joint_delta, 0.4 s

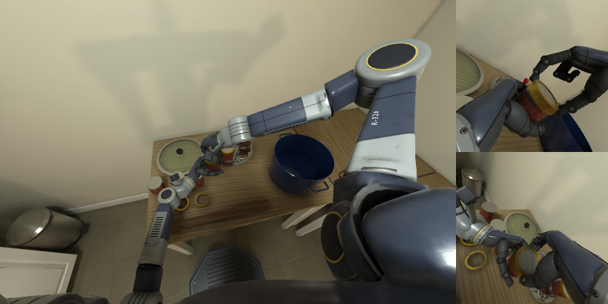R joints 31 107 -117 107 63 -34 61, 474 -43 244, 0 0 -100, 82 58 0, 63, tips 15 7 125, 23 85 125, 6 84 125, -10 43 56, -22 42 51. L joints -9 1 -4 81 94 -40 -11, 474 -61 187, 0 -100 -7, -100 0 0, 60, tips 15 -6 124, 21 -81 125, 4 -82 125, -13 -82 122, -28 -92 108. Torso joints 689. Base. Camera 107 -18 743, 60 -14 -79, -23 -97 0

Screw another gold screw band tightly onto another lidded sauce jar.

R483477526518432390647485t503537494i498480498m500485497r500499500l500500500 L500500500500500500499498t500501500i500500500m500508500r500501500l500500500 B500500500
